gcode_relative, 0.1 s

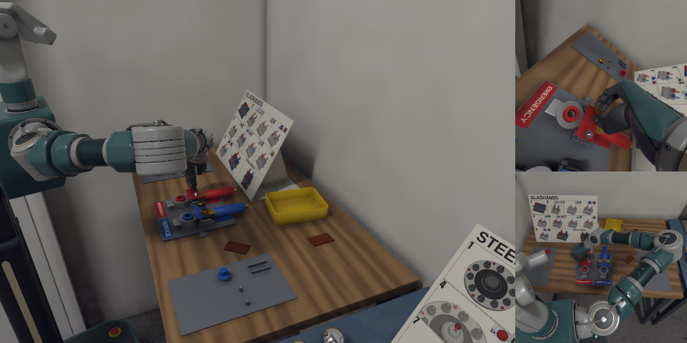R 449 -103 943, 0 -1 -100, 26 97 -1, 11, tips 16 35 123, 24 61 125, 6 61 125, -10 42 57, -22 41 51. Base. Camera 51 -1087 1530, 49 74 -46, 83 -56 -1

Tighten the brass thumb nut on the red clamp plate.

G91 G1 X0.0 Y0.0 Z0.0 A0.0 B-0.1 C-6.1 S0.0
M100 (thumb) -1.2 1.6 -0.7
M100 (ring) 0.4 1.7 -0.7
